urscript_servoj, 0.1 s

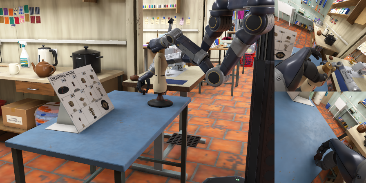R joints 71 47 -45 37 65 -54 -62, 465 -599 29, 0 0 -100, 100 4 0, 20, tips 15 28 124, 24 62 126, 6 62 125, -10 43 56, -22 42 51. L joints -48 38 4 85 27 -59 48, 411 -305 364, -31 -85 -42, -94 34 0, 61, tips 15 -9 124, 24 -84 125, 7 -84 125, -10 -40 66, -21 -39 59. Torso joints 604. Base. Camera 710 1389 520, -10 -97 -24, -99 10 -1
servoj([1.2441, 0.8210, -0.7819, 0.6506, 1.1387, -0.9506, -1.0791]) # right
rq_move(203) # right
set_thumb([0.015, 0.028, 0.124]) # right
set_index([0.024, 0.062, 0.126]) # right
set_middle([0.006, 0.062, 0.125]) # right
set_ring([-0.010, 0.043, 0.056]) # right
set_little([-0.022, 0.042, 0.051]) # right
servoj([-0.8447, 0.6707, 0.0760, 1.4841, 0.4634, -1.0260, 0.8441]) # left
rq_move(94) # left
set_thumb([0.015, -0.009, 0.124]) # left
set_index([0.024, -0.084, 0.125]) # left
set_middle([0.007, -0.084, 0.125]) # left
set_ring([-0.010, -0.040, 0.066]) # left
set_little([-0.021, -0.039, 0.059]) # left
set_torso([0.604])
set_base([0.000, 0.000, 0.0000])

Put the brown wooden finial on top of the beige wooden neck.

servoj([1.2710, 0.8172, -0.7785, 0.7022, 1.1431, -0.9916, -1.0889]) # right
rq_move(242) # right
set_thumb([0.017, 0.050, 0.117]) # right
set_index([0.022, 0.050, 0.122]) # right
set_middle([0.005, 0.053, 0.122]) # right
set_ring([-0.010, 0.044, 0.055]) # right
set_little([-0.021, 0.041, 0.051]) # right
servoj([-0.8575, 0.6753, 0.0717, 1.4642, 0.4527, -1.0042, 0.8503]) # left
rq_move(95) # left
set_thumb([0.015, -0.010, 0.124]) # left
set_base([0.000, 0.000, -0.0002])
